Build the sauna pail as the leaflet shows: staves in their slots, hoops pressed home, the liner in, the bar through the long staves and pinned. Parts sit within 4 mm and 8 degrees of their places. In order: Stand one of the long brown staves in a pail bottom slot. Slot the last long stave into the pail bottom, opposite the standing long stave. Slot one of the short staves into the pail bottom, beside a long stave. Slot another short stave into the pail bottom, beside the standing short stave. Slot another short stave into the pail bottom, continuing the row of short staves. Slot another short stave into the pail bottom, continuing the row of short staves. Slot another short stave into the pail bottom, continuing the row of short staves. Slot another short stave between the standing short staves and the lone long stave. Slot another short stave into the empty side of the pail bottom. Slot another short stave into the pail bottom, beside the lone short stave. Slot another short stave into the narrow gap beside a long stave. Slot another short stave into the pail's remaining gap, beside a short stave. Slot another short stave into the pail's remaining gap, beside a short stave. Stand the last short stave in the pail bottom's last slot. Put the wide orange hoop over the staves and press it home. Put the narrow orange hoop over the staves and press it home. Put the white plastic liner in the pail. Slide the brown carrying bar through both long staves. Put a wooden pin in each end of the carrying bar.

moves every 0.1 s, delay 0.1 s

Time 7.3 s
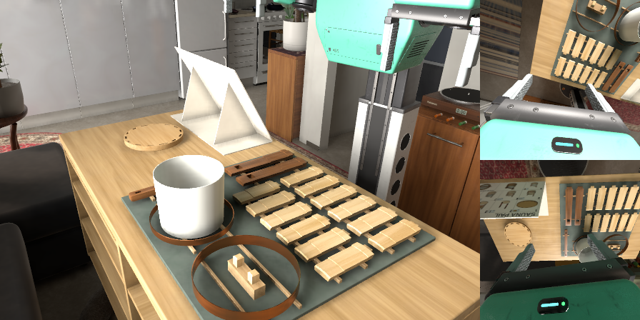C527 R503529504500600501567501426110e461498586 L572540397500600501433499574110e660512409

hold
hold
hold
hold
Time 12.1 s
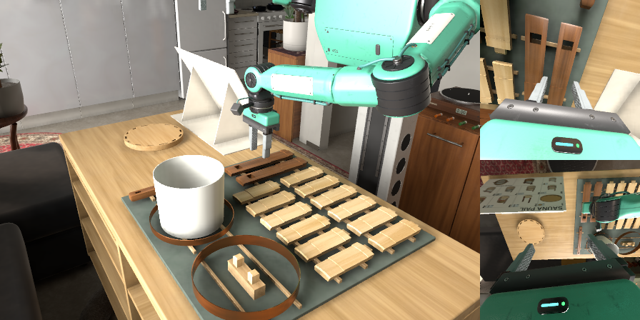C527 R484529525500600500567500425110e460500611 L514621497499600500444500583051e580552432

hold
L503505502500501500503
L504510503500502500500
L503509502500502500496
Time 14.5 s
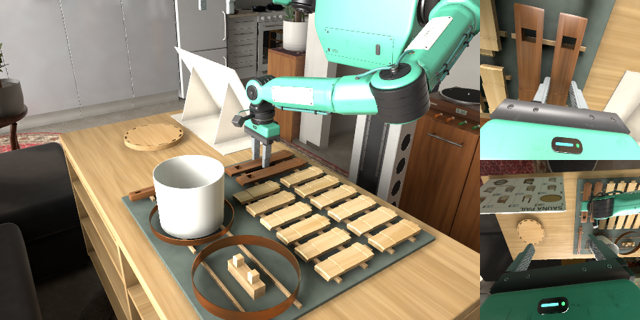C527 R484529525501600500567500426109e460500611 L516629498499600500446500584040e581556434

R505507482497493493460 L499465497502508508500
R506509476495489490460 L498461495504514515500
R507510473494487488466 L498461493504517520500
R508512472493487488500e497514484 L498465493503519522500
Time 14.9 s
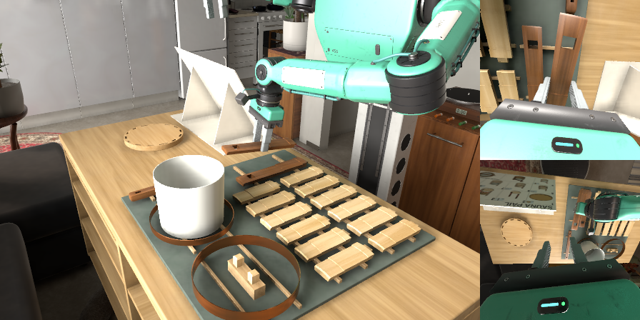C527 R486533516514599496575487436030e459503606 L514614496483598504460489591040e585550428

R507512473492487488500 L496467494502519523500
R507511474491487487496 L495467494501518524500
R507511474490487488500 L496465494499518525500
R508511474490488489500 L497464493497517525500
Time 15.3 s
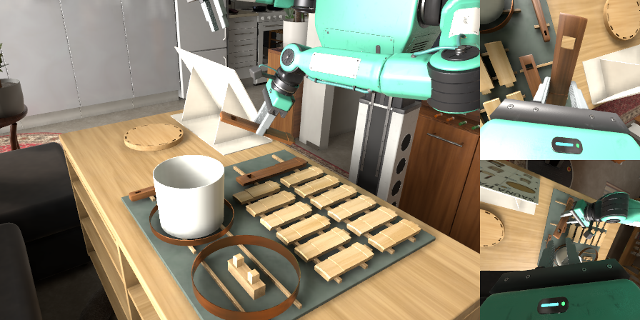C527 R488538504534593489582465454024e458511600 L512599493453587515493480598040e599545418

R510512476491490490500 L498465492496516525500
R512514479492492492500 L498466492495514525500
R512514486495495495500 L498469494495512523500
R511513493498497498500 L498472495495510520500
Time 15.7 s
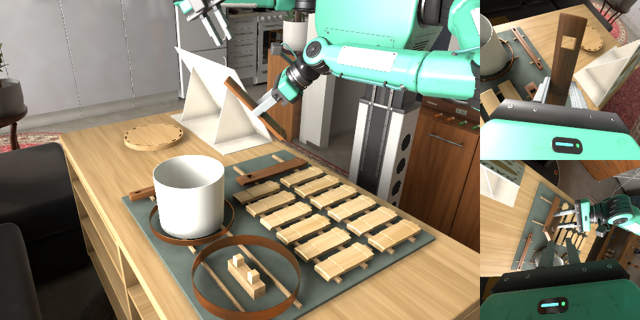C527 R492543495548587484581450470024e457519594 L511586490430568522519488597040e614543412

R508510498499499499500 L499478496496506514500
R505506500 L500485498498503508500
R502502501 L500493500499502504500
hold
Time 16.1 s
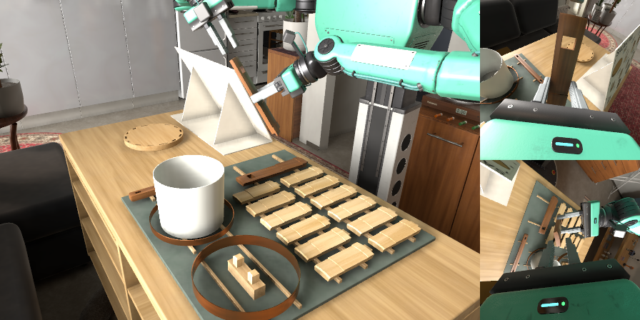C527 R495548493550585484581447474024e458523592 L510576488419553527531500595040e621543410

hold
hold
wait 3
L501499502
R501499502
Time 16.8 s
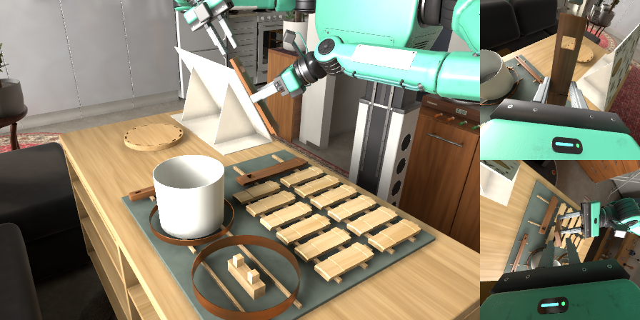C527 R495548493550585484581447473024e458523592 L510576488419553527532500595040e622543410

hold
R501500501
hold
hold
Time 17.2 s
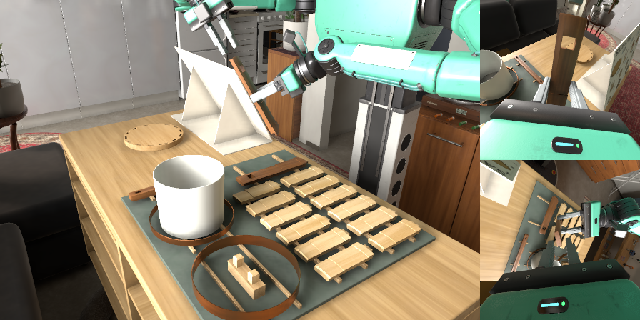C527 R495548493550585484581447473024e458523593 L510576489419553527532500595040e621543410

R504504500e500499499
R507510500
R509513499
R509514499
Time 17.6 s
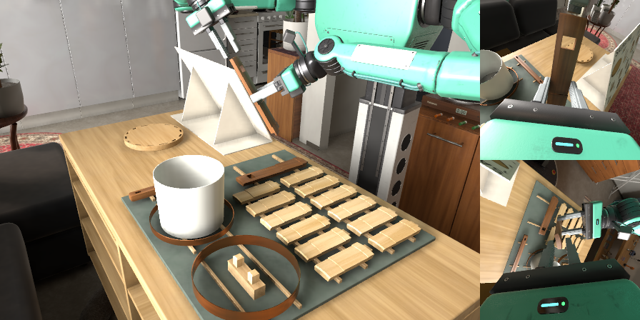C527 R497551493550585484581447473024e458523593 L510576489419553527532500595040e621543410

R508511499
R507509499
R504505500
hold
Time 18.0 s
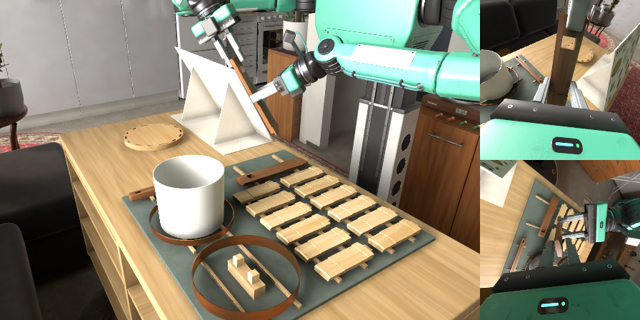C527 R499556492550585484581447473024e458526592 L510576488419553527532500595040e621543410

hold
R501499501499500500476
hold
hold
hold
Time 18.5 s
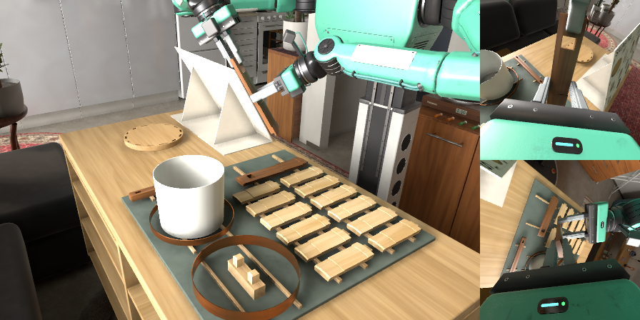C527 R499557493550585483581447474011e458526593 L510576489419553527532500595040e621543410

L501499501500500500514
L501499501500500500511
hold
hold
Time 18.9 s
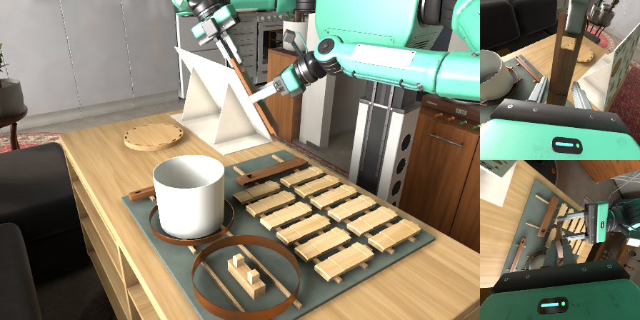C527 R499557493550585483581447474011e458526592 L510576489419553527532500595051e621543410

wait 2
R492505504 L508495498
R481511509502503500500 L516491495501499500500
R473511517508513500500 L523492493502497495500
R470508525515524500500 L525498492503495489500
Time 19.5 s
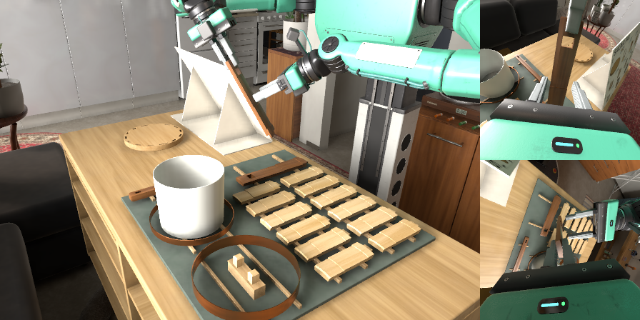C527 R495559494550585483580447472011e458527595 L513574487419553527531500595051e625542409

R469505530519531499500e500487525 L518511496504493484500
R469503531520534499500 L509525500505490480500
R469502530519535500500 L503531502505488478500e472496505
R469503529519536500500 L502530502504488478500
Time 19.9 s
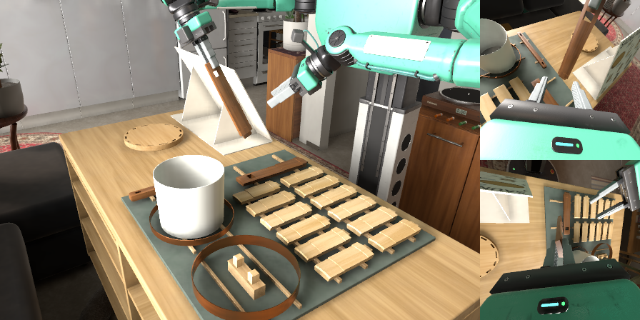C527 R481562506544589486558460429011e458523606 L521579485430568522519488597051e625538408

R470503529518537500500 L503529501503487478500
R472501529517537501500 L505529499503486478500
R473501530517537501500 L504527499502485479500
R474502529516538501500 L503528500500485480500
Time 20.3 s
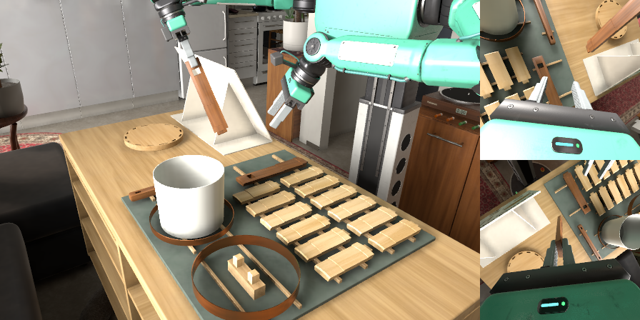C527 R467564518536593488509484402011e459519617 L521593485452587515493479598051e612537411

R474503528515538502500 L503529501499485480500
R474502528514538502500 L504529500498484481500
R474501529513539502500e505494516 L505526499497483482500
R474501530512539503500e506494518 L506525499496484483500
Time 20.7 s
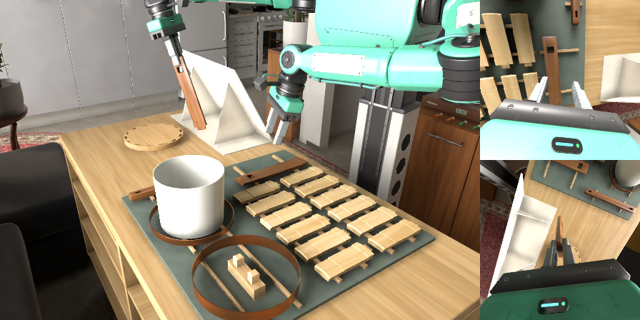C527 R455565531528596492453506412011e461518626 L522606485478597507465486593051e600540416

R475501529512539503500e505497514 L505526499496488487500
R476501528511539503500e505498513 L503525499497492491500
R476501528510539504500e505496512 L503520499
R474499528509540505500 L503513500500499499500
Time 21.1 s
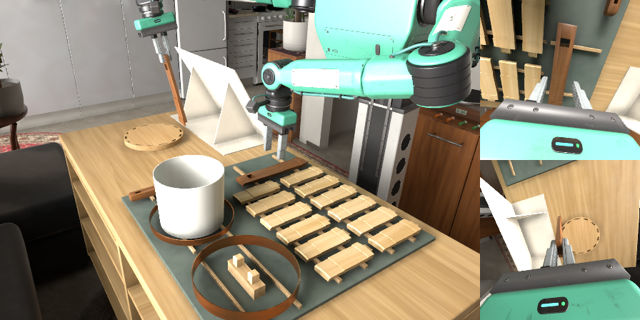C527 R444566542521598494415515449011e464516634 L523616485497600500447498585051e591545422

R473499529508540505500 L502506500
R473499529507540504500
R473501529506540505500
R474502529506540506500
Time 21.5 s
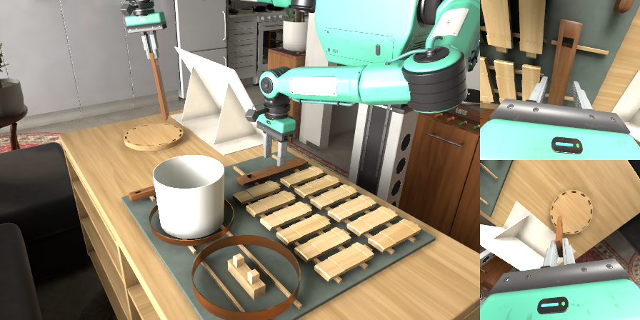C527 R430567556511599497402511517011e467515641 L524621485499600499445500584051e591547423

R474501529505540506500
R474501527504539506500
R480507521503533505500
R487513514502524504500e500500500
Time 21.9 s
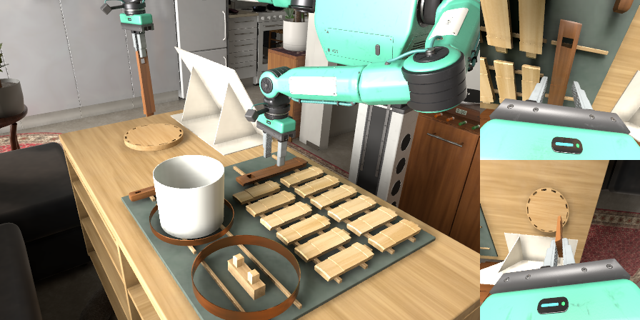C527 R417568568502600501429501570011e469516645 L524621485499600499446500584051e591547423

R494515506501513503500
R500512499500505501500
R503507497
hold
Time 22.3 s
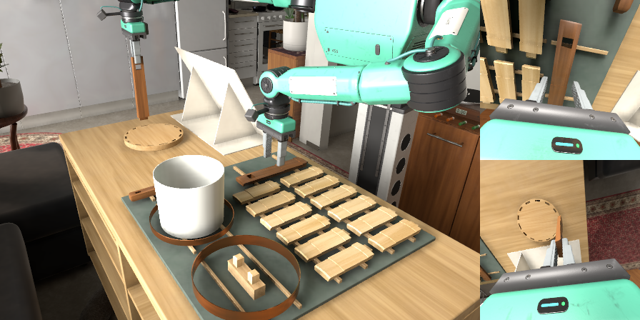C527 R413574572499600503448497585011e469517646 L524621485499600499446500584051e591547423

hold
hold
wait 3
R502498499 L502499499
hold
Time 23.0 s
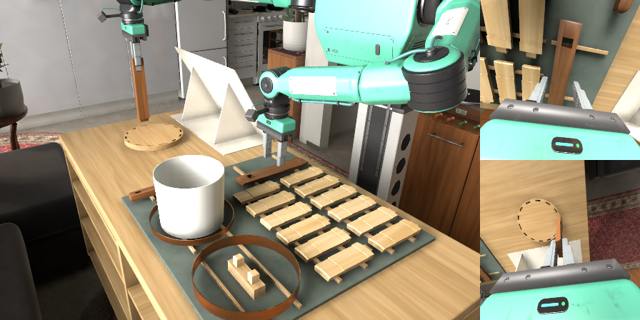C527 R414575571499600502448497585011e469517646 L524621485499600499446500584051e591547423

hold
hold
R503501498500499501500 L501505500500500500503
R504504497 L501511500
R503504498500500501500 L501510500500500500496
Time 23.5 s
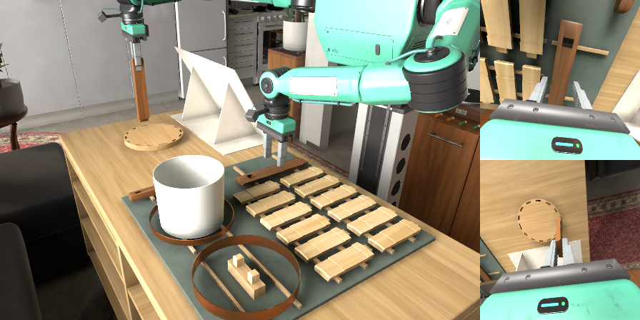C527 R414575571498600502447497585011e469517646 L524622485499600499446500584054e591547423

R502503499 L500506500
L500503500
L501502501
L502504501
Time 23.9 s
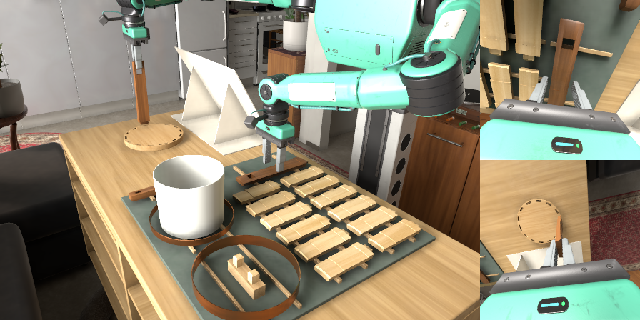C527 R414577570498600502447497585011e469518646 L523625485499600499446500584050e590549424

L502507501
L501509501
L501509500
L501505500
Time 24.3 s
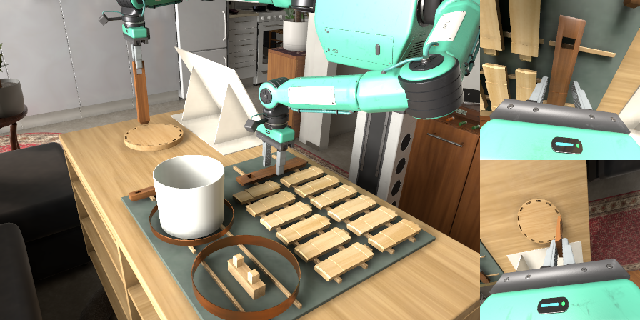C527 R414577570498600502447497585011e469518646 L523628485499600499446500584050e590551424

L501501500
hold
L502500500500500500460
L502499500500500500460
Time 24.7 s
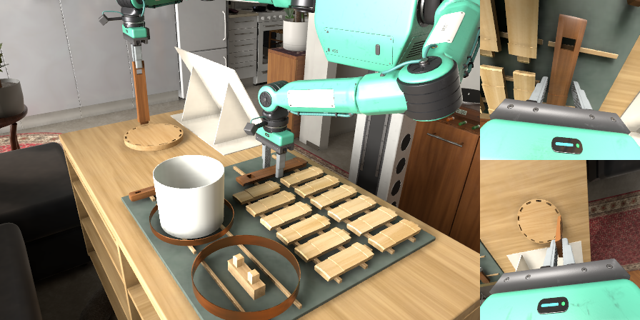C527 R414577570498600502447497585011e469517646 L523630485499600499446500584050e590551425

L501499500500500500460
L501499500500500501490
L501499500500500501490
L502499500500500500490
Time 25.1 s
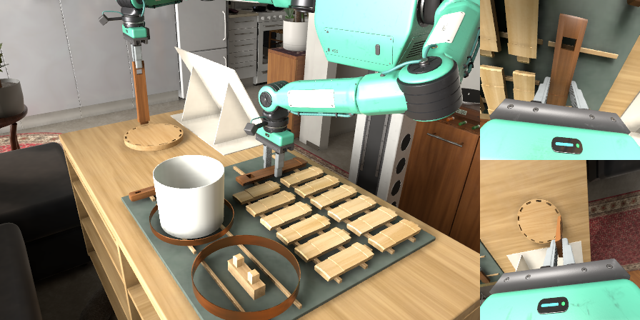C527 R414577570498600502447497585011e469517646 L523630485499600499446500584040e590551425

hold
hold
L501499500
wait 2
R503501500
R503503501
R503504501
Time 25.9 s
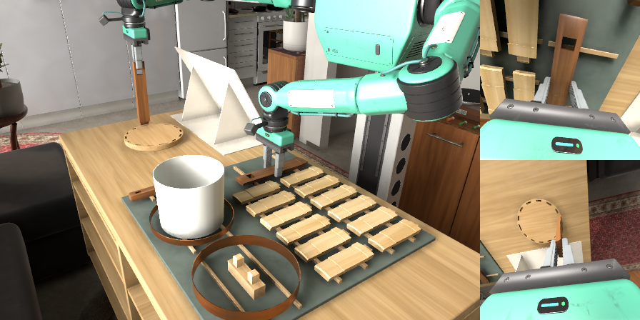C527 R415578570498600502447497585011e469518646 L523630485499600499446500584040e590551425

R502504501
R502506500
R502507500
R501506500
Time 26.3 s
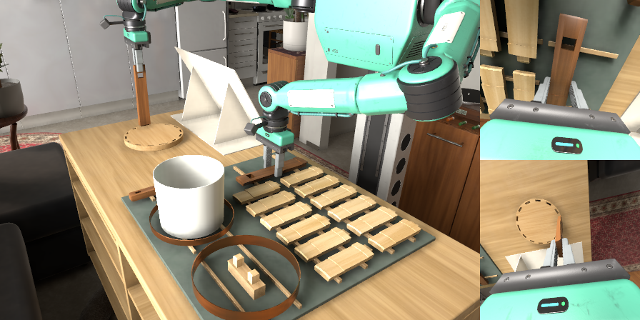C527 R415581570497600502447497585011e469518646 L523630485499600499446500584040e590551425

R501504501
R502503501
hold
hold
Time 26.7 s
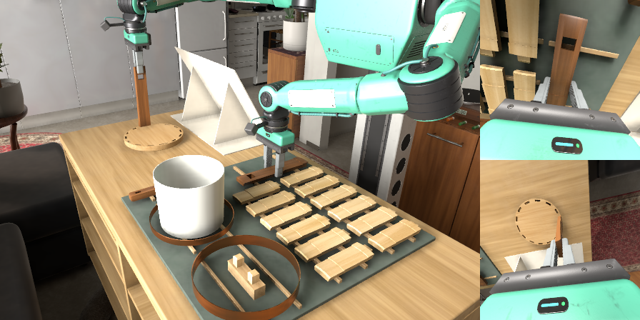C527 R415582570497600502447497585011e469519646 L523630485499600499446500584040e590551425

R501499500500500500500
hold
hold
hold
R502498500
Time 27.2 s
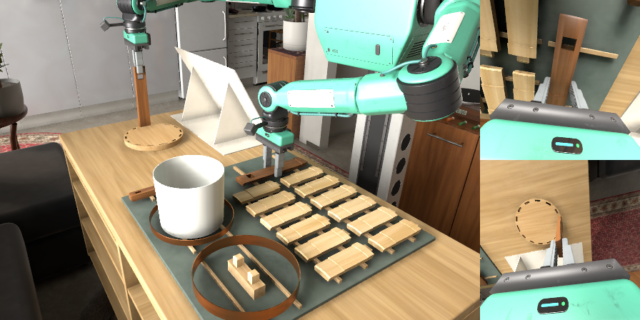C527 R415582570497600502447497585011e469519646 L523630485499600499446500584040e590551425

hold
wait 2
R502498500500500500529
L502495500
L502489499
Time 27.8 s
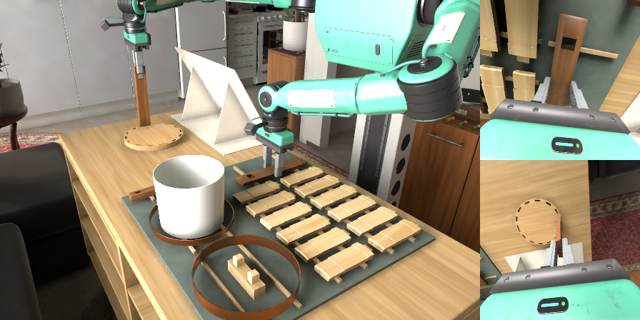C527 R415582571497600502447497585011e469519646 L523630485499600499446500584040e590551425

L500482499500501501500
R501497500 L498476500501503502500
R501489500 L495474503502506505500
R502479499 L493474506502510508500
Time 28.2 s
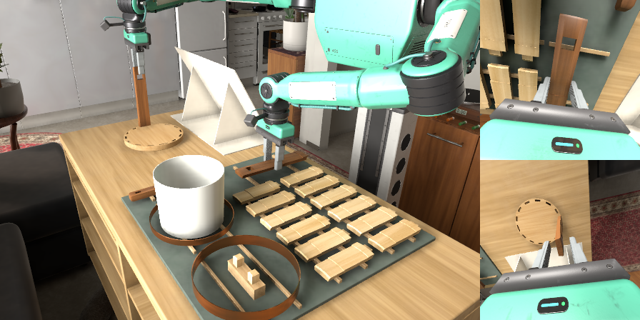C527 R415581571497600502447497585040e469519646 L523623485498600500447499585040e591548423

R507469495500498498500 L491475509502513510500
R513463490499496496500 L489475510502514512500
R524470478497493492500 L489476511502514512500
R535480465495489487500 L489476511501514512500
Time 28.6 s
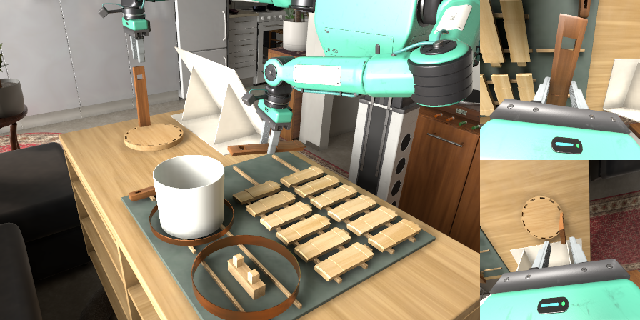C527 R417569568500600501445499583040e469516645 L518612488484599504464490593040e592543421

R540485459493487485500 L489475510501513513500
R542486459492487485484e490497478 L488475510501513513500
R542488460491487485500e491498479 L489475511499514513500
R542488460490487485500e491500478 L490474511498513513500
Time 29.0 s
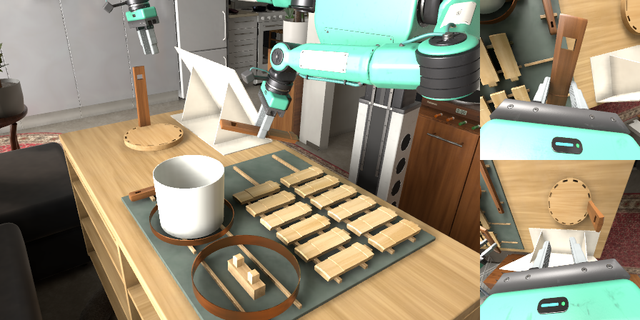C527 R433562552521598494432519571030e466515638 L513602493467594511487484598040e593540419

R541487460489487485500e491500476 L490475511498513514500
R540485460489488486500e491503475 L490475510498513514500
R539485460488489486500e492505476 L490475509498512513500
R539486459487489486500 L490474510497511513500
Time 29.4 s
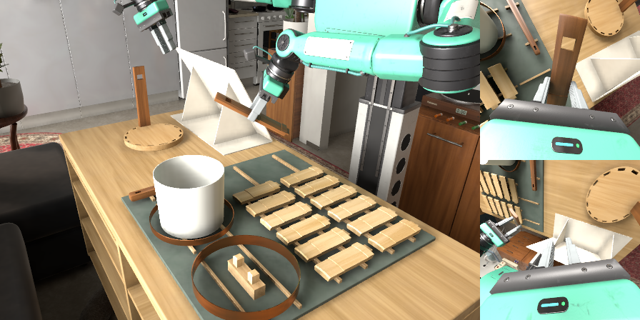C527 R448558537541590487427541555024e462515629 L508593497453587515507487599040e594536418

R539486459487489487500 L491477510497510513500
R539486461487490488500 L491479508497508511500
R538492468488492490500 L494483506497507509500
R535499476491495493500 L497487505498505507500
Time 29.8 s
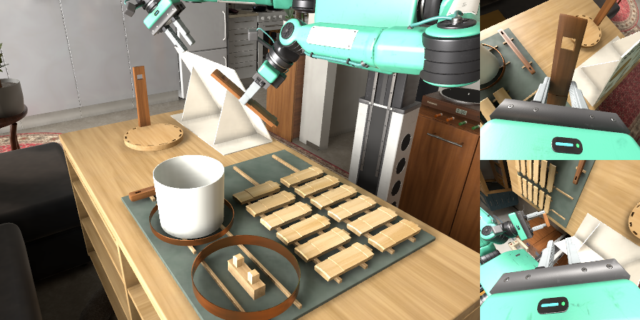C527 R467551518563575480431566530024e459518618 L502581501439577520526496596040e594533418

R526506486495498496500 L499491503499503504500
R517509494 L499493502500501502500
R508506498 L500496501500500501500
hold
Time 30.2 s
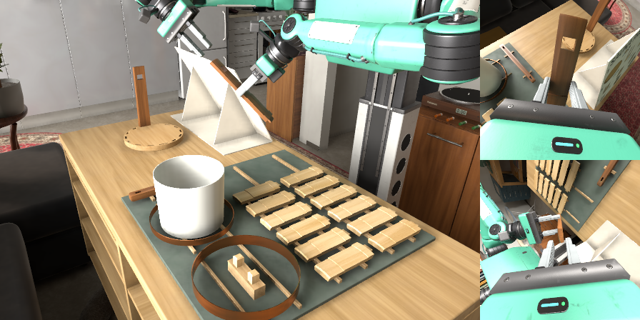C527 R478552511569569477435573521024e459522615 L501577503435573522531500595040e593532418

hold
R502499500
hold
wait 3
R506503498
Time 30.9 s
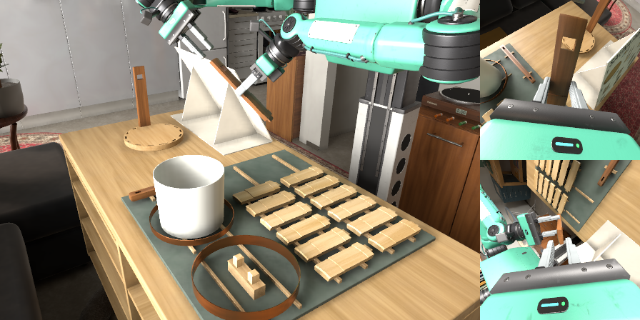C527 R479553511569569477435573521024e459522615 L501577503435573521531500595040e593532418

R511508496
R514510496e499501494
R514510496
R513509496
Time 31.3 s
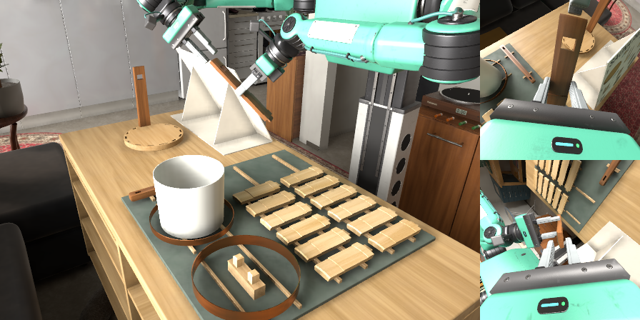C527 R481556510569569477435573521024e459523614 L501577503435573521531500595040e593532418

R511507497
R507503498
R503501499501500500500
hold
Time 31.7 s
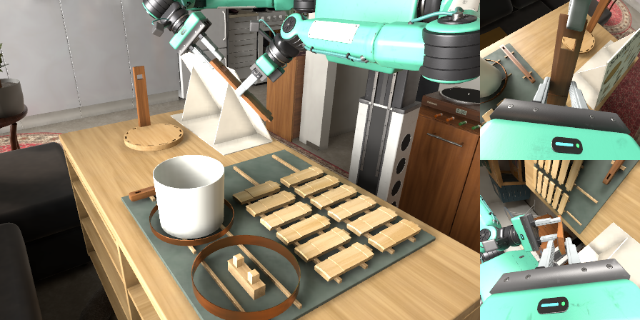C527 R486560508569569477435573521024e458524614 L501577503435573521531500595040e593532418

R501499500500500500476
hold
hold
hold
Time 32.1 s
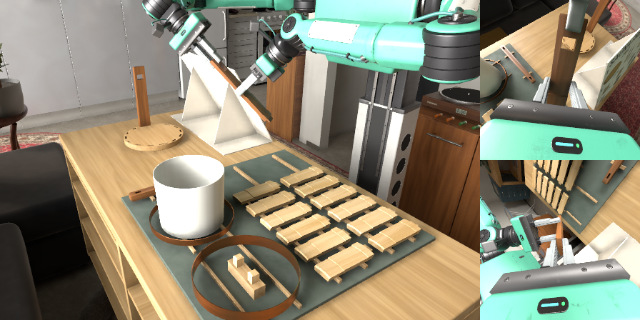C527 R486560508569569477435573522011e458524613 L501577503435573521531500595040e593532418

L501499500500500500514
L501499500500500500511
hold
hold
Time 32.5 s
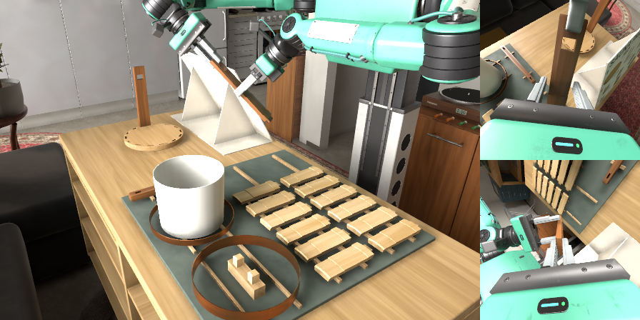C527 R486560508569569477435573522011e458524613 L500577503435573521531500595051e593532418

R502498500
hold
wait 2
R494494503 L509491498
R485490506501501501500 L518485494500500499500
